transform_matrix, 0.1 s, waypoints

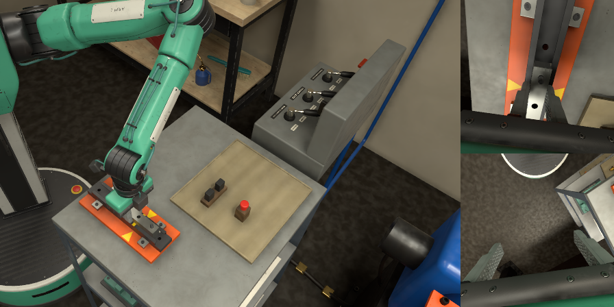R 424 -55 262, 0 0 -100, 0 100 0, 110. L 510 318 58, 0 0 -100, -43 90 0, 23. Camera 1058 205 990, -52 36 -77, 45 88 11
right matrix: -1.000 0.000 -0.002 0.424 0.000 1.000 -0.002 -0.055 0.002 -0.002 -1.000 0.262; gripper: 0.110
left matrix: -0.902 -0.432 -0.002 0.510 -0.432 0.902 0.001 0.318 0.002 0.002 -1.000 0.058; gripper: 0.023

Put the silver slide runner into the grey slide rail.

right matrix: -1.000 -0.001 -0.002 0.424 -0.001 1.000 -0.002 -0.055 0.002 -0.002 -1.000 0.263
left matrix: -0.900 -0.436 0.004 0.507 -0.436 0.900 0.001 0.317 -0.004 -0.001 -1.000 0.060; gripper: 0.000
